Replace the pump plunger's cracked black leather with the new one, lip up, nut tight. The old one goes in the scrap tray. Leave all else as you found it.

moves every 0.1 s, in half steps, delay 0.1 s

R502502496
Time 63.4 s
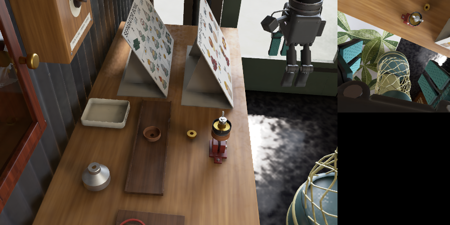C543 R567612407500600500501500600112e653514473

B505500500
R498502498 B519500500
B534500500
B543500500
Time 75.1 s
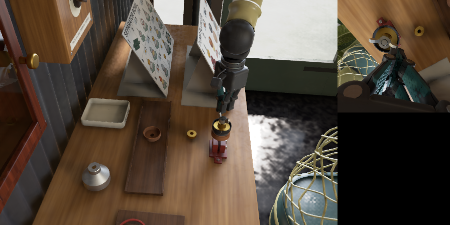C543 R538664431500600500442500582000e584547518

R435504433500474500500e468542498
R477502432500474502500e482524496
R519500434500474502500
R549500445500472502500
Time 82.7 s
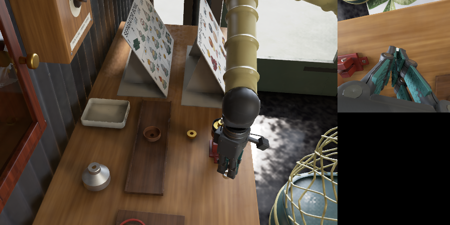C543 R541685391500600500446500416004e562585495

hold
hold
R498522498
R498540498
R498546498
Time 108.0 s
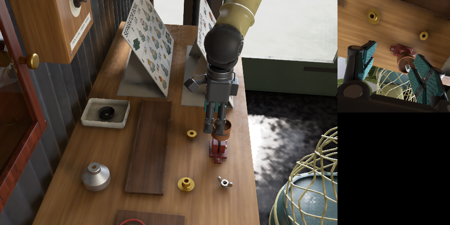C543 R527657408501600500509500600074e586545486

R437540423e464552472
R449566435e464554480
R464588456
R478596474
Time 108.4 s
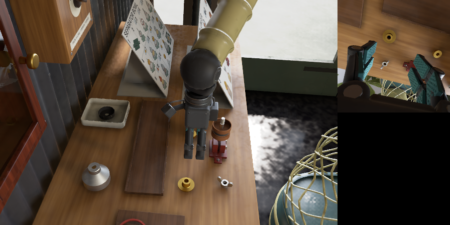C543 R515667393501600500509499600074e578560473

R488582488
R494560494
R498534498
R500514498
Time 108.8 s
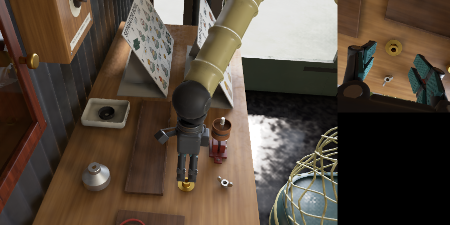C543 R513682391501600500509500600074e575567469

hold
hold
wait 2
R498502500
hold
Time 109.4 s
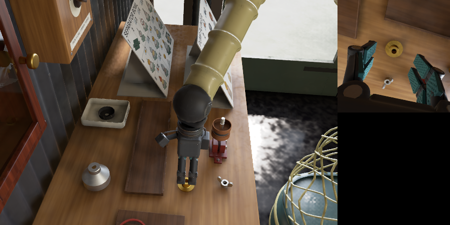C543 R513682391500600500509500600074e575567469

hold
hold
R498520498500500500486e492494542
R498538500500500500469e488502540
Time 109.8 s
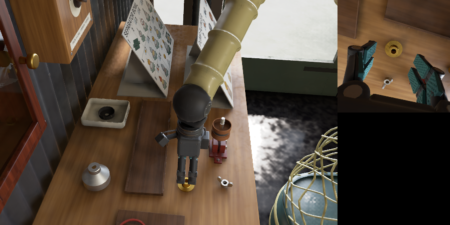C543 R513683391500600500509500600071e574568469

R498554500e486508534
R498556498500500500491e488510528
R498548498e490506530
R498536500e492498532
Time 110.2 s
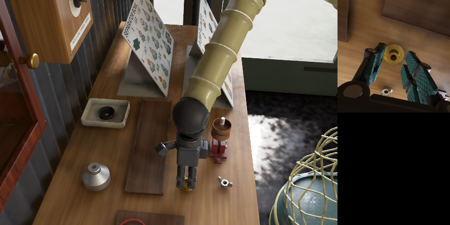C543 R513694391500600500509500600042e572574468

R498520500e494490534
Re498484536
hold
R500502498500500500470
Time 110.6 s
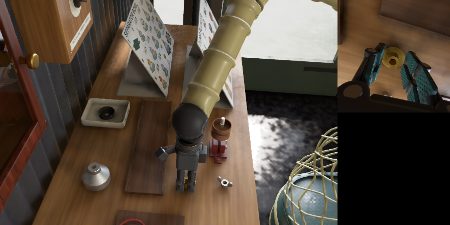C543 R513696391500600500509500600042e571575467

hold
hold
hold
hold
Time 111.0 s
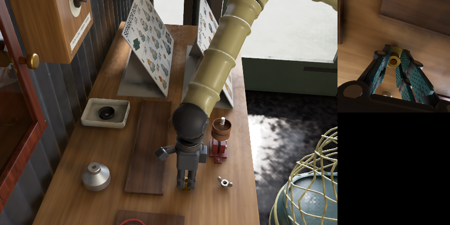C543 R513696391500600500509500600020e571575467

hold
R498478498
R500450500
R504418506e519434558
R510398512e525422570
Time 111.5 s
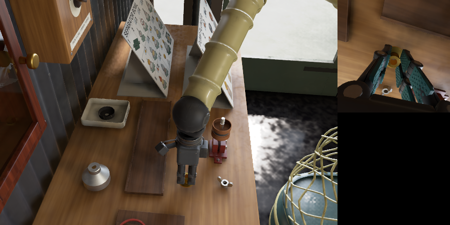C543 R513686392500600499509501600020e574568470

R520390526e533410582
R532394538e539406592
R545406555e547404605
R557422571e551408617
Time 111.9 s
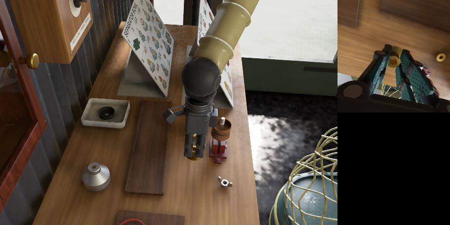C543 R520664400499600499509501600020e582551481

R567446583e553416625
R573464587502500498500e555426625
R569482583e551440617
R557498571e541456604
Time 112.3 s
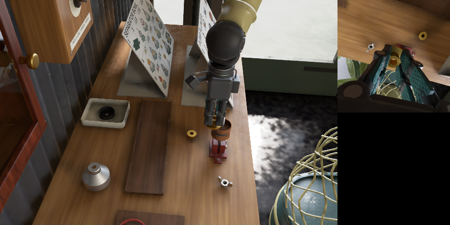C543 R535655418499600499509501600020e593537498

R537518544e521478578
R518530520e505494554
R504524506e501500544
hold
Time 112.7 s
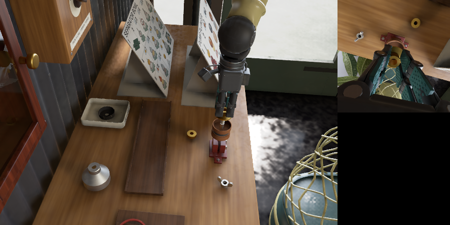C543 R540659424500600500509500600020e594535502

R500502500
hold
hold
R498510498
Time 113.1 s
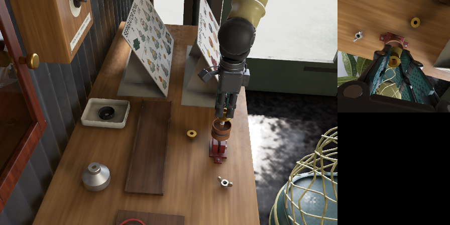C543 R540659425500600500509500600020e594535502

R500516498
R500520498
R498518498
R498510498
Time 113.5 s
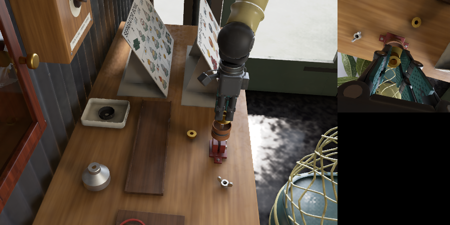C543 R540663425500600500509500600020e593536501

hold
hold
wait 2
R500520498
R500536498
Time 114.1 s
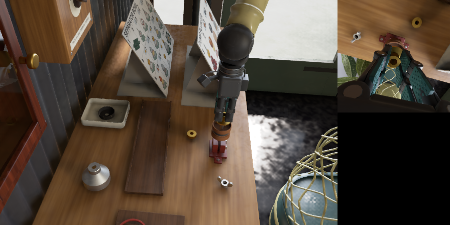C543 R540663425500600500509500600020e592537500

R498540498e492508534
R498530498500500500522e494506538
R500518498e500500540
Re504496542
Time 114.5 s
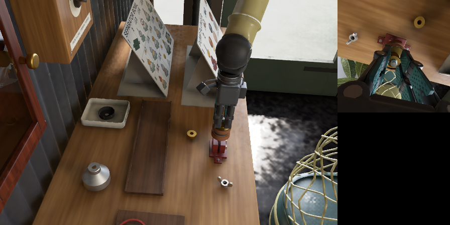C543 R540670425500600500509500600028e590539498

hold
hold
hold
R498480498
R498456498500498500500
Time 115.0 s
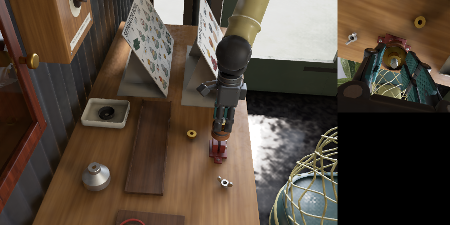C543 R540670425500600500509500600042e591539499

R500448492500486500504e519482564
R500456484500468500506e505494568
R498470472500442500500e489512568
R498482462500418500504e475528566
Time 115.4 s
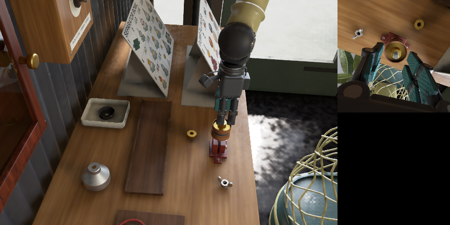C543 R540659423500600500491500600048e591538503

R501492456500406500500e465540562
R501498454500400502505e461546558
R501502452500398502500e461548552
R501502452500398500504e463550546
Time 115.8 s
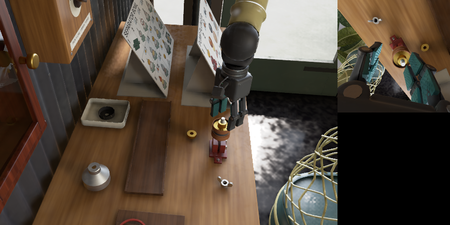C543 R540657413500600500428500570058e581549506

R501504452500398500500e466550544
R501510454500398500505e468550540
R501514454500398500500e470550534
R501522452500398500505e470552530
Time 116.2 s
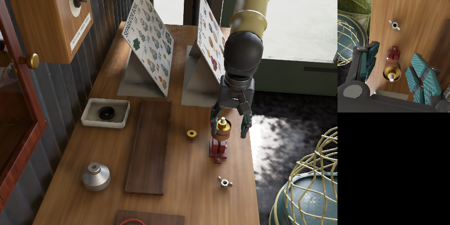C543 R541658404500600500400500500067e573561504

R501536452498400500500e468558528
R500552456498404500500e468560524
R500574462498416502500e468564522
R500590470500434502500e472562522
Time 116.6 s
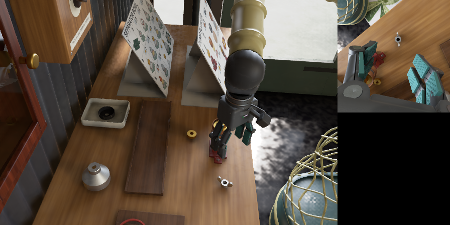C543 R541667394501600500426500433072e565576499

R500584482500462500500e480546526
R498564492500484500505e488528534
R500534496
R500514498
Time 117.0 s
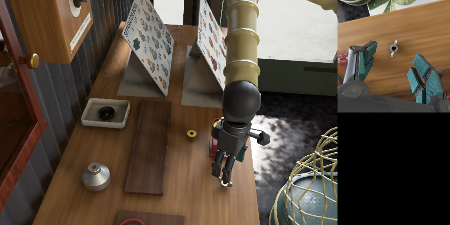C543 R541682391500600501445501416077e562585496

R500504498500500502497
hold
hold
R498502498
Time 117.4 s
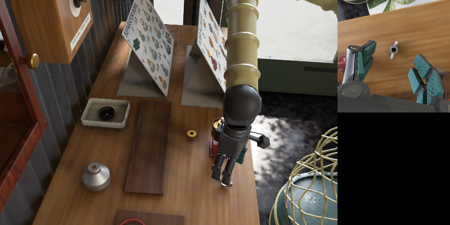C543 R541683391500600500445500416074e562584495

hold
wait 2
R498518498500500498480
R498534498498500498460
R498550498498500500463
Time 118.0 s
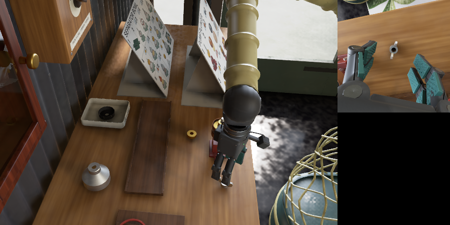C543 R541685391500600500445500416058e561586495

R498554498500500500484e492520536
R500548498e492520536
R498534498
R498518498
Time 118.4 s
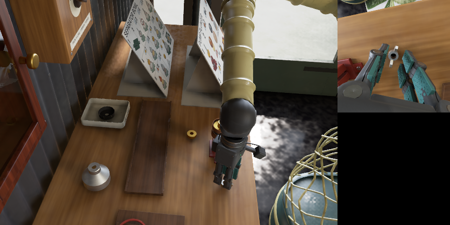C543 R541695391501600500445500416030e560592494

hold
hold
R500502500500500500470
hold
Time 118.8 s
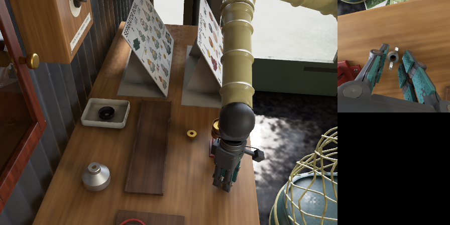C543 R541696391501600500445500416030e559592494

R498502498
hold
hold
hold
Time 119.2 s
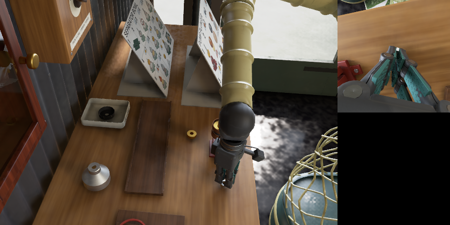C543 R541696391500600500445500416004e559592494

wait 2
R500482498
R500458498500498500500
R500428498500492502500e513454556
R498406500502488500500e515452560
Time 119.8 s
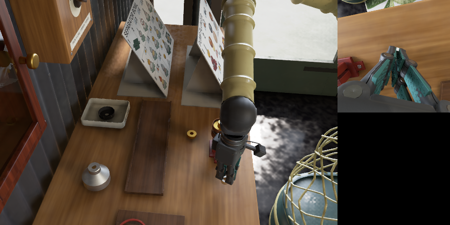C543 R541687391500600499448499415004e561587496

R498394504502486500500e519446564
R498390510500486500500e521444572
R500398530500484500500e523446590
R497412554500482498500e523456610
